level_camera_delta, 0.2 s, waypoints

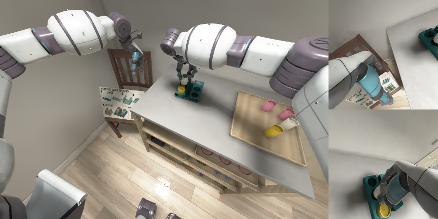R 133 426 605, 0 100 0, 93 0 38, 36, tips 21 29 153, 30 85 155, 6 85 155. L -168 408 635, -3 92 -39, -23 -38 -90, 68, tips 22 2 154, 22 -118 154, 9 -54 93. Base. Head 22 52. Camera 1375, 0 79 61, 100 0 0

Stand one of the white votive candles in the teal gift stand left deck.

R500506500500500500485t501514497i500491498m499495499 L500500500500500500499t500500500i500500500m500500500 B500500500 E499500
